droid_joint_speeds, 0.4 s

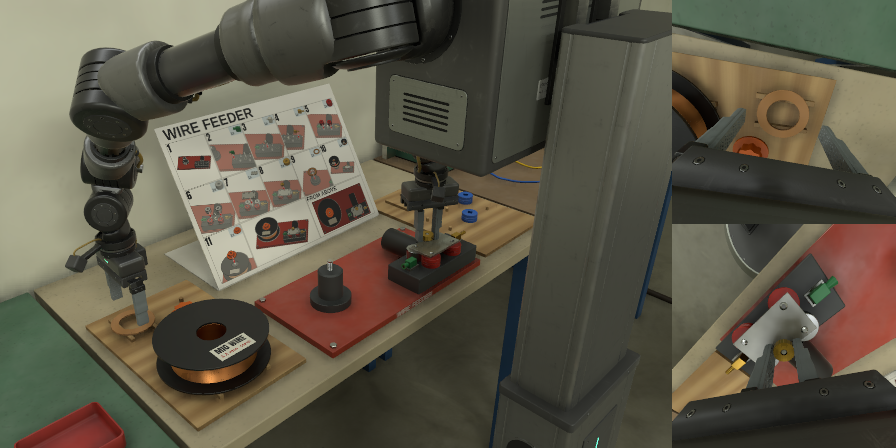R joints 72 23 -128 117 -55 -34 -153, 317 -192 95, 0 0 -100, 47 88 0, 26. L joints 72 26 -127 53 -44 11 -145, 573 373 57, 0 0 -100, 100 -3 0, 102. Torso joints 939. Base. Camera -414 755 731, 65 -61 -46, -69 -73 -1

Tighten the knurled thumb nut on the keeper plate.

[-0.12, 0.08, 0.22, -0.01, -0.20, -0.02, 2.17, 1.00, 0.00, 0.00, 0.00, 0.01, 0.00, 0.00, 0.00, 0.07, 0.000, 0.000, 0.000, 0.000]
